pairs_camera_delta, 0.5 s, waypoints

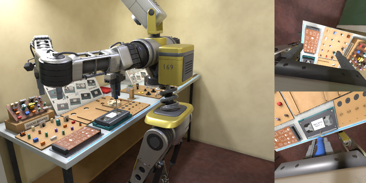R -114 15 1099, 2 95 30, 64 -24 73, 25. L -365 11 869, 3 95 30, -84 -14 52, 110. Base. Camera 1304, -2 -95 -30

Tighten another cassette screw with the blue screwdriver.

R: position x=+0 y=-6 z=-2 rotation rx=-0.4 ry=-22.7 rz=-7.6 grip=-10 | L: position x=+0 y=+0 z=+0
